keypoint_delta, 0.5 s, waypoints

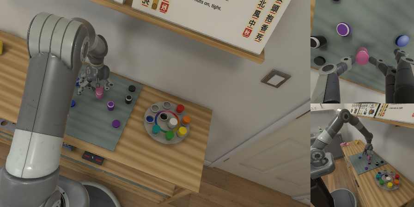R -140 843 618, 0 100 0, -99 0 -12, 37, tips 0 -31 176, 30 97 176, 0 29 178, -30 95 176. Base. Camera 926, 16 82 54, 98 -19 0

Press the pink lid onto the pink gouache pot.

R499504500486500498515500502t500506499i500500500m500491498r500500500 B500500500
